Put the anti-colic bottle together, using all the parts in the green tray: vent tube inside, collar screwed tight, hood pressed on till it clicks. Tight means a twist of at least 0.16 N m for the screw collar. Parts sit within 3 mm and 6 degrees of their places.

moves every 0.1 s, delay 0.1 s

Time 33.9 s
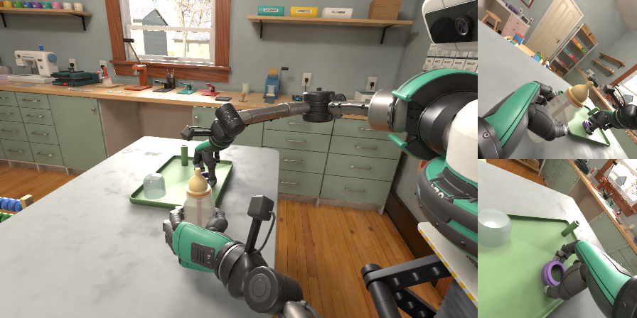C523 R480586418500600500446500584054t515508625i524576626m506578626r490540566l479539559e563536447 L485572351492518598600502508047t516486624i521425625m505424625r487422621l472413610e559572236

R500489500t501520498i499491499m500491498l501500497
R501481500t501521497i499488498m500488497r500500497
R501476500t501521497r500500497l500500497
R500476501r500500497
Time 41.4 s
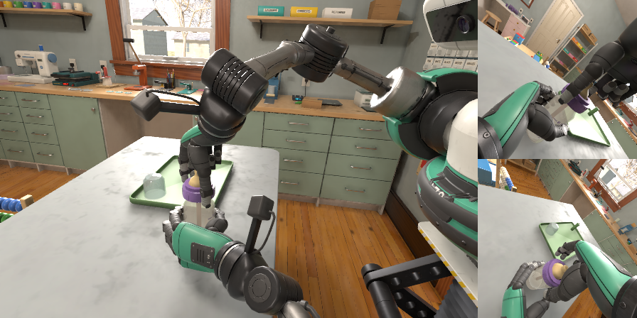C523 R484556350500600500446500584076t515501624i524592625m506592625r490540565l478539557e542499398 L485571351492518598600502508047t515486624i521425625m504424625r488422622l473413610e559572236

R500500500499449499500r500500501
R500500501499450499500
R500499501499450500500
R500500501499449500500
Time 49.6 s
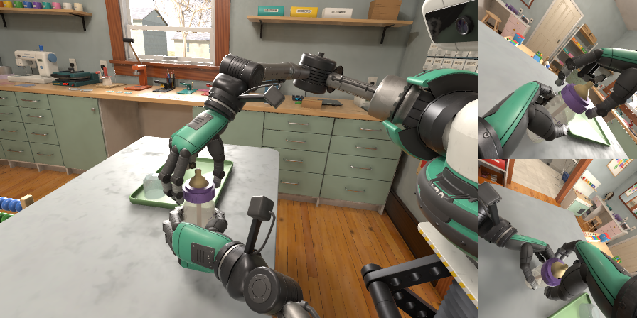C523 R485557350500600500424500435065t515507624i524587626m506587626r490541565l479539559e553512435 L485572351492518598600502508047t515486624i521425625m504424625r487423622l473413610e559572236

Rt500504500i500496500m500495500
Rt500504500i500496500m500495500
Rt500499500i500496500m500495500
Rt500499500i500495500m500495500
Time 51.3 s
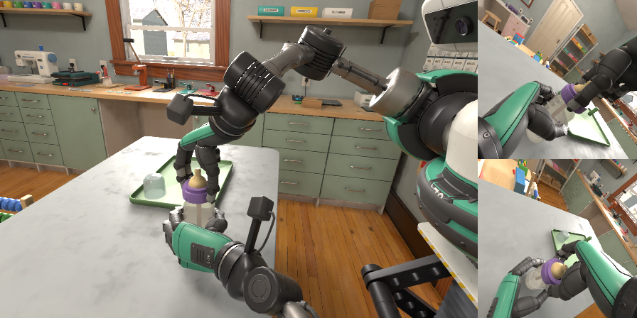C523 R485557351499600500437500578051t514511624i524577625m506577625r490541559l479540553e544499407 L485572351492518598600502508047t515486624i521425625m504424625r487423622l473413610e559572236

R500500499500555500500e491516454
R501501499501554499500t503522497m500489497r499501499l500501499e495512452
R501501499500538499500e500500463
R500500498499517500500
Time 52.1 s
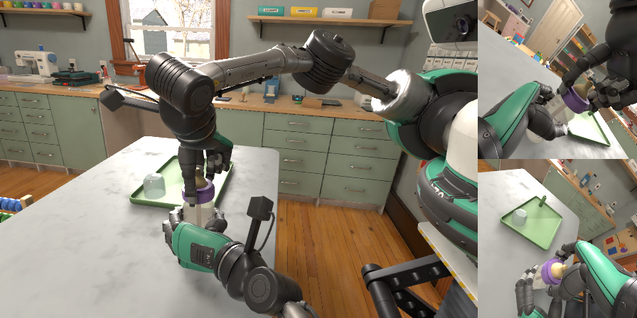C523 R485557350500600500518500598051t514511624i524577626m506577625r490542556l478542551e541503383 L484572351492518598600502508047t516486624i521425625m504424625r487423622l473413610e559572236

Rt500499500i500501500m500500501r500499500
Rm500501500r500499500
R500501500499499499500t500498500i500501500m500501500
R500501499500497499500t500498500i500502500m500502499
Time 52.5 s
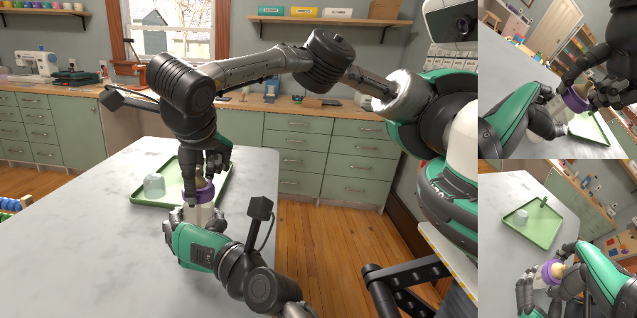C523 R485557350500600500516500599055t514509624i524579626m506579626r490542556l478542551e541503383 L484572351492518598600502508047t516486624i521425625m504424625r487423622l473413610e559572236

R499500499500492500500t500496500i500504500m500503500e498502507
R499499499500483500500t500492500i500511500m500511500r500499502l501498502e498503517 Le500503500
R499500501500469500500t501492500i500512500m500514500r500499506l501497503
R500499501500456500500t501496500i500508500m500509500l500499505e508479533
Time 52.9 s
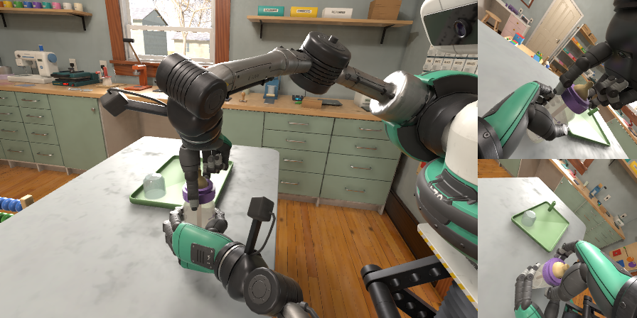C523 R485557350500600500497500600069t514503624i524587626m506588626r490541558l479540553e541503387 L485572351492518598600502508047t516486624i521425625m505424625r487423622l473413610e558573236

R501500501500449500500m500502500l500500504
R501499500499448500500r500500502l500499503
R500500500499448500500r500500502l501499502
R499500500500448500500r500500502
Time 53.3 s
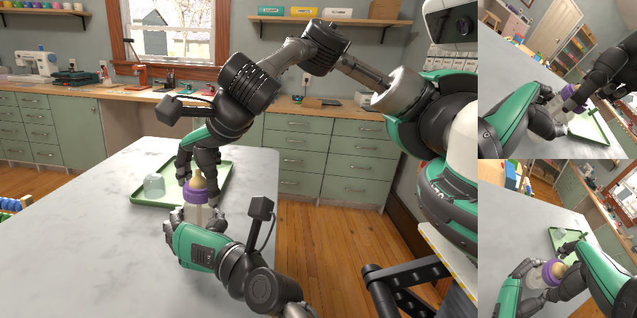C523 R485557350500600500429500571077t515501624i524592626m506593626r490541563l478539557e544496403 L485572351492518598600502508047t515486624i521425625m505424625r487423622l473413610e559572236

R500500500500449500500r500500502l500500501
R500500501499449500500r500500502
R499499501499448500500l500501501
R499499501499449500500
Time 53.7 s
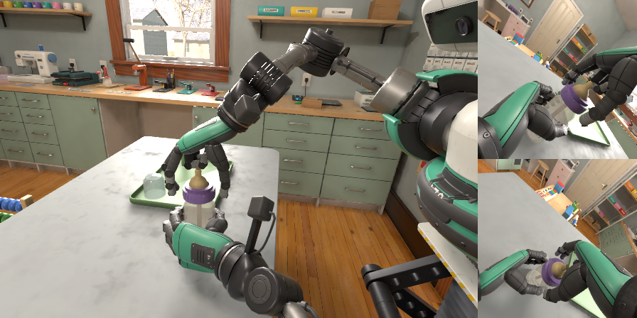C523 R485557350500600501400500501077t515501624i524592626m506593626r490540565l478538559e550498422 L485572351492518598600502508047t515486624i521425625m505424625r487423622l473413610e559572236

R499500501499451500500
R498501501499453500500
R498501501499468500500
hold
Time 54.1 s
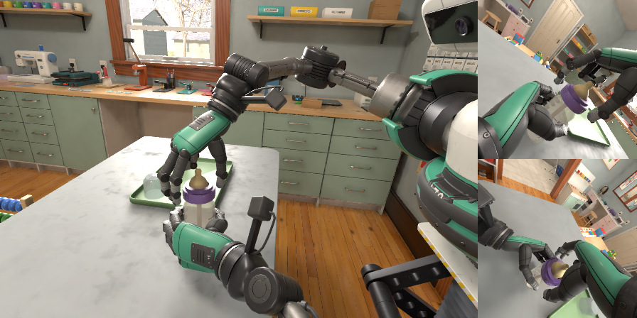C523 R485557350499600501423500436077t515501624i524592626m506593626r490541566l478539559e553508434 L485572351492518598600502508047t515486624i521425625m505424625r487423622l473413610e559572236

hold
hold
Rt500505500i500497499m500496499
Rt500506500
Rt500506500i500495500m500495500
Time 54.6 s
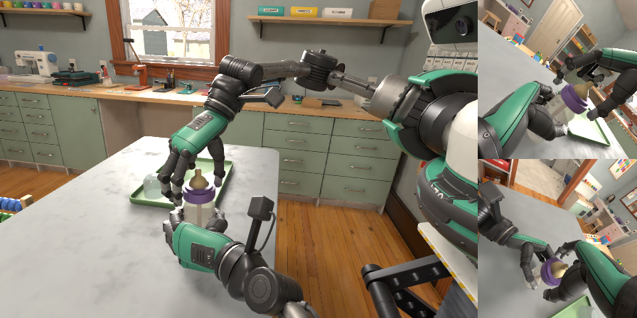C523 R485557350499600500426500432074t515502624i524591625m506591625r490541566l479539559e553510435 L485572351492518598600502508047t515486624i521425625m505424625r487423622l473413610e559572236

Rt500505500i500493500m500495500
Rt500505500m500495500
Rt500505500i500494500m500495500
Rt500505500i500494500m500495500
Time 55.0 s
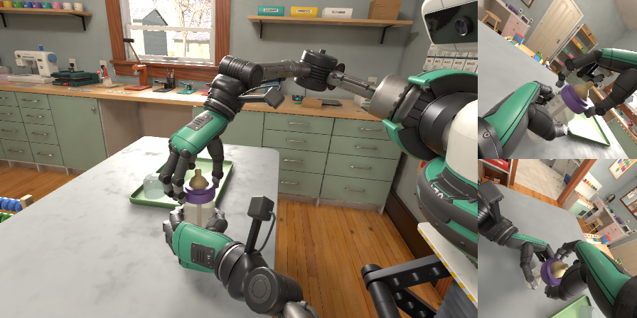C523 R485557350500600500426500433060t515509624i524584625m506585625r490541566l479539559e553510435 L485572351492518598600502508047t515486624i521425625m505424625r487423622l473413610e559572236

Rt500499500m500495500
Ri500499500m500495500
Rm500495500
Rt500501500m501500500
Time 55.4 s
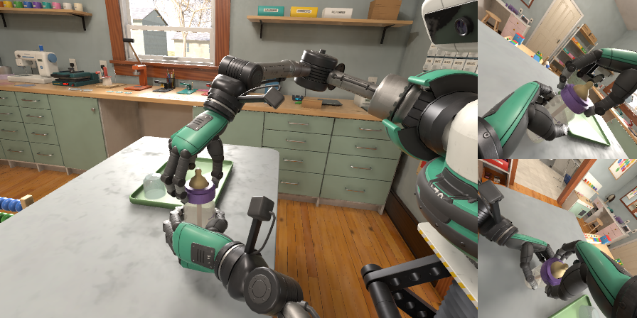C523 R485557350500600500426500433055t515509624i524580625m506578625r490541566l479539559e553510435 L485572351492518598600502508047t515486624i521425625m505424625r487423622l473413610e559572236

R500500500500501500500t501508500i499497500m500498499
R500500500500509500500t501516499i499493500m500494499r500500497l500500497
R500500500500527499500t501522497i499490499m499490498l501500497
R500500500500541499500r500500497
R500500499500547500500t502521497i499488498m500489497r500500497l501501498
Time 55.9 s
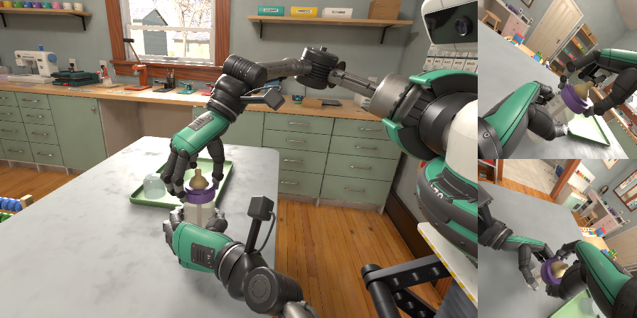C523 R485557350500600500415500447051t514512624i524579625m506578625r490541563l479539557e553507434 L485572351492518598600502508047t515486624i521425625m505424625r487423622l473413610e559572236

R500500499501549500500l501501498e490476468
R499500499501549500500r500500497l500500498
R500500498501549500500r500500497l500500498
R500500498501549500500
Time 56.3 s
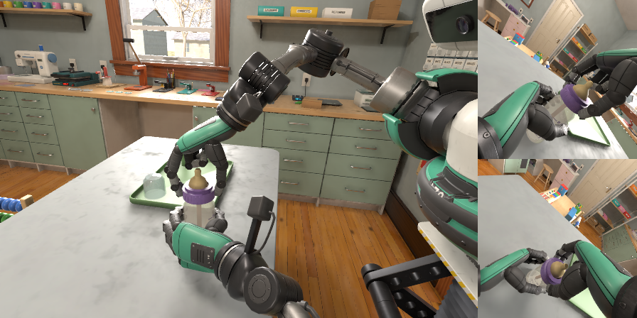C523 R485557350501600499401501515050t513512624i524578625m507577625r490541560l479540555e550498422 L485572351492518598600502508047t515486624i521425625m504424625r487423622l473413610e559572236

R500500498501549500500t504522497r500501497l500501498
R499500499500549500500
R499500499500549500500
R499500499501549500500t505522497r500501499l500501499
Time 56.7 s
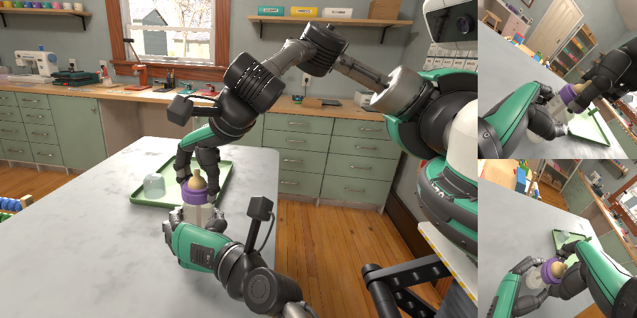C523 R485557350500600499436500577050t513512624i524578625m507577625r490541557l479541552e544497404 L484572351492518598600502508046t516486624i521425625m504424625r487423622l473413610e559572236

R499500499501545500500e489525464 Lt499466492
R500500499500534499500
R500500501500521499500t508522497i498490499m499489498r499501499e498507483
R500499500500510500500
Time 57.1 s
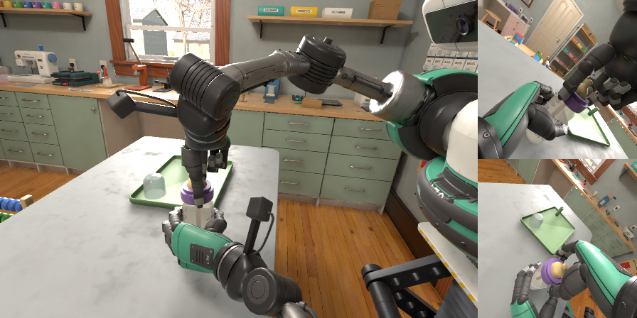C523 R485557350500600500493500600050t511512624i524577625m507578625r490542556l478542551e540505390 L484572351492518598600502508046t516485624i521425625m505424625r487423622l473413610e559572236

R500499500
Rt510522497i498489498
hold
R500500500500502500500
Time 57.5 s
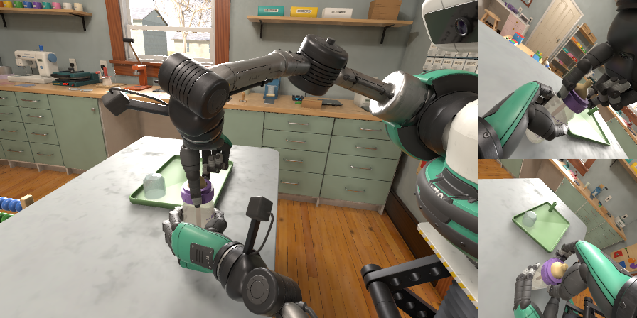C523 R485557350500600500501500600050t511512624i524578625m506578625r490543556l478542551e540505388 L484572351493518598600502507046t515485624i521425625m504424625r487423622l473413610e558572235

R500500500500506500500t511522497e500498492
R500500500500510500500
R500500500500511500500e502496489 L500503500
R500500500500510500500
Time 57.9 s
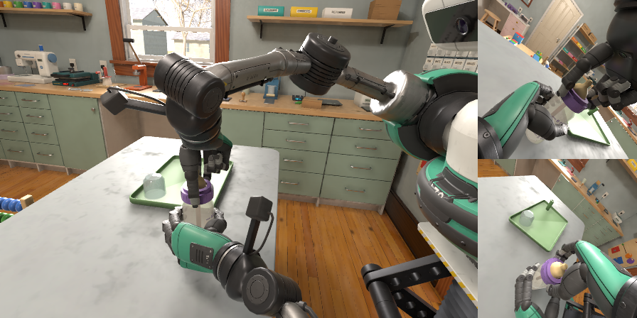C523 R485557350500600500508500600051t514512624i524578625m506577625r490543556l478542551e540504386 L484572351493518598600502507046t515485624i521425625m504424625r487423622l473413610e558572235

hold
R499500501500503500500
hold
hold
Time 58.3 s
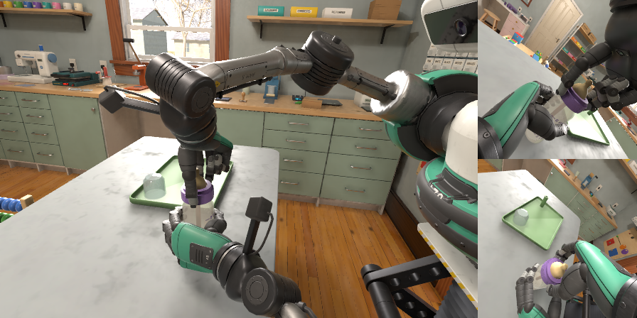C523 R485557350500600500516500599051t513512624i524577625m506577625r490543556l478542551e541503384 L484572351493518598600502507045t515485624i521425625m505424625r487423622l473413610e558572235

R499500500500506500500e502497493
R499499501500510500500t511523496e502496489
R500499501500512500500e503498487 Le502502502
R500500502501511500500 Lt501470492r500507498
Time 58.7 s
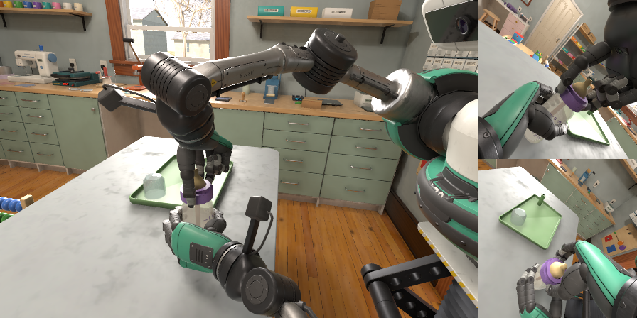C523 R485557350500600499522501597051t515511624i523577625m506576625r490543556l478542551e542502381 L484572351493518598600502507042t515483624i521426625m505425625r487423622l473413610e558571236

R499500502501507500500t504524497i499491499m500493498e500501492 Lt501475494m500513496r500508498
hold
hold
Rt503524496m500494498
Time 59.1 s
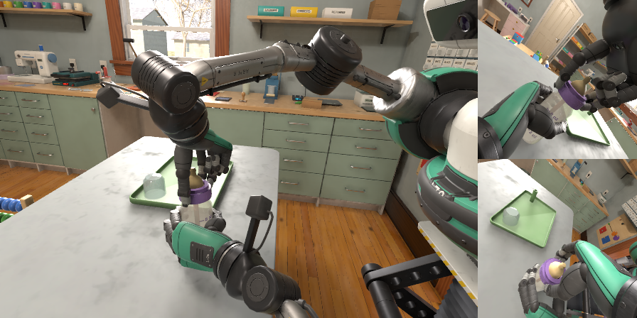C523 R485557350499600499532501595051t518510624i523576625m506575625r490543556l478542551e542502378 L484572352493518598600502507036t515479624i521428625m504427624r487425621l473413610e559571236

Rt502518498i500493499m500495499 Lt500481496i500513497m500509497r500505499
Rt501506500i500498500m500498500 Lt500493499i500504499m500503499r500502500
R500501502t501499500i500501500m500501500 L500501497t500500499i500499500m500499500r500499500
R500501500t501499500i500502500 Lt500501500i500499500m500499500r500498500l500499500
R501501498501499499500t501500500i500503500m500502500 Li500499500m500498500r500498500l500498499
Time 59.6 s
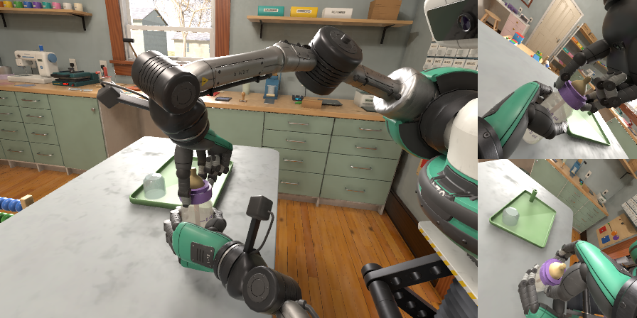C523 R485557350499600499532501595053t516508624i523577626m506575625r490543556l478542551e542502378 L485572352492518598600502508039t516481624i521426625m505426624r487424621l473413610e559572236

R501501497t501500500i500503500m500503500 L500500497t500501500i499498500m500498500r500498500l500497499
R501500496500498500500t501496500i500507500m500508500r500499501l500499501 L501498496t499504500i499494500m500494500r500495500l500494498
R501500495500495500500t500491500i500512500m500514500r500499502l500500503 L502498494t499512500i500486500m500489501r500490500l500490496
R501500495500491500500t499489500i500513500m500515500r500498506l501498505 L503498493t499517500i500484500m500485501r500486500l500490495
